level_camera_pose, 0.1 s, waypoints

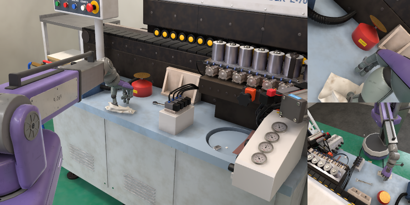R -134 612 1344, 2 100 2, 62 -3 79, 45, tips 15 18 122, 24 78 123, 6 78 123, -9 31 79, -18 32 70. Camera 669, 1 41 91, 100 -2 0
R466653586502600502562497579045t500500500i500500500m500500500r500500500l500500500

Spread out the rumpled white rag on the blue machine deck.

R465653585502600503559497581035t500504500i500493500m500492500r500499499
